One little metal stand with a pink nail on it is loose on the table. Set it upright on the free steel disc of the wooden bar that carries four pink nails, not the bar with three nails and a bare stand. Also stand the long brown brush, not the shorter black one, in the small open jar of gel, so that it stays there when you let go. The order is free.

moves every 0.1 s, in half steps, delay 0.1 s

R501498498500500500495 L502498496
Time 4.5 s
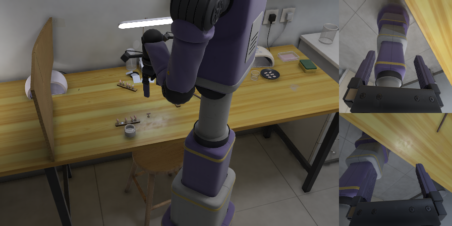C540 R519682529500600500547500588068e572622516 L490671476500600500547500588068e509631424

R488498500500492500500 L493498487
R469496503500480500486 L479500472
R446498507500464500500 L464502450
R425500511500450500490 L452502430
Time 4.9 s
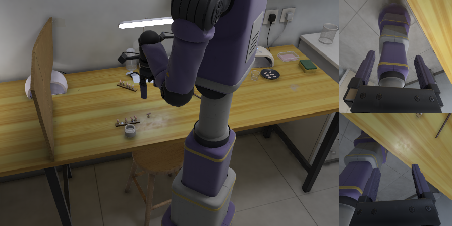C540 R512682530500600500533500595054e566622519 L485671471500600500547500588068e507631420

R413498516502444501500 L443502421
R409496516502442501493 L439502420
R416496515500444500500 L442500427
R428498515499450502497 L451498436
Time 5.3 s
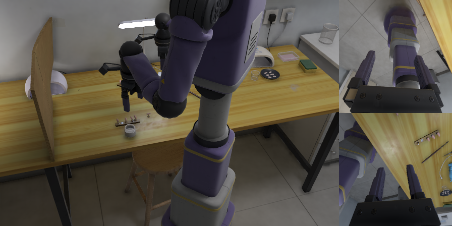C540 R493682534501600500490500599037e546621522 L472672454500600500547500588068e503630407

R445498513501462503500 L463496452
R463498509501476503500 L476496469
R481496505502486501500 L490498481
R495496502 L498500492
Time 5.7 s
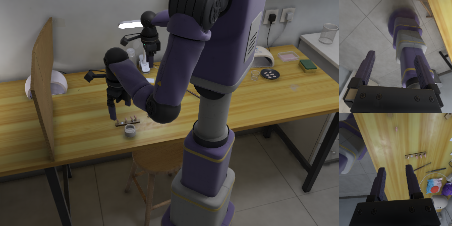C540 R483682536501600500469500595034e535618521 L466671446500600500547500588068e501628402

hold
hold
hold
hold
R505498496 L504498497
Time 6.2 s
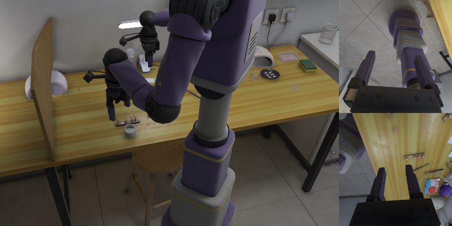C540 R483682537500600500469500595034e535618521 L466671446500600500547500588068e500628402

hold
hold
hold
R503496499
L501502498
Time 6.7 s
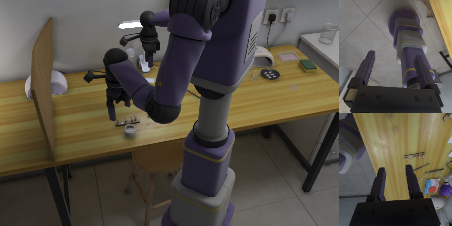C540 R483682536500600500469500595034e535618521 L466671446500600500547500588068e501628402

Re499508502 L499508497e495508502
Re502516505 L501514498e495518502
Re504520509 L503520499e496524503
R502496496e504524509 L501526498e496528503
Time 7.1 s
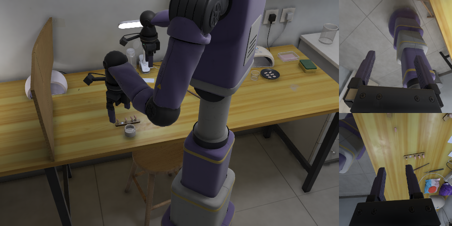C540 R483682536500600500469500595034e537621523 L466675446500600500547500588068e500632402

Re502528508 L502530496e496532503
Re502530508 L502532496e496534503
Re501530510 L503536499e496538503
Re500532512 L503538499e496540503
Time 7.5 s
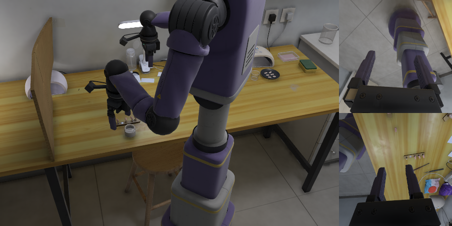C540 R483682536500600500469500595034e538628525 L466682446500600500547500588068e500639402

Re499532511 L501540498e498542504
Re497532510 L501540498e498540504
Re497532510 L503538499e496540503
Re495530509 L501534498e496538503
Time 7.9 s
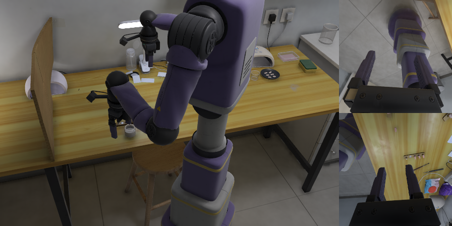C540 R483682536500600501469500595034e539634527 L466690446500600500547500588068e500646402

R503500499e496528507 L501532498e496534503
Re494522506 L501528498e496530503
Re494518506 L501524498e498526504
R502500496e494514503 L503518499e498520504
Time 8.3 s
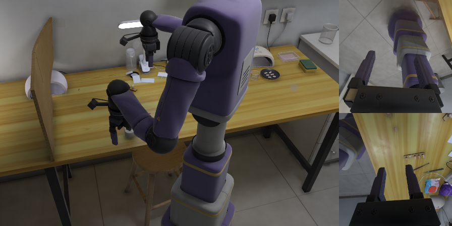C540 R483682536500600500469500595034e539641529 L466698446500600500547500588068e500656402

Re495510502 L504512497e496512503
L502506496e496506503
hold
hold
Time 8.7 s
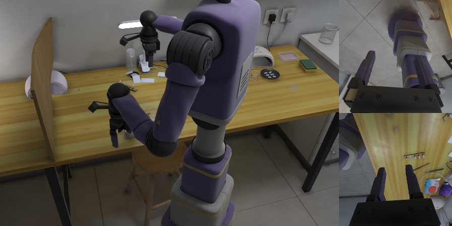C540 R483682536500600500469500595034e539642529 L466700446500600500547500588068e500657402

hold
R501506498 L501506498
R501516498e496514500 L501516498e496516503
R504524497e496528503 L503524499e496530503
R503532499e496536503 L503532499e496538503
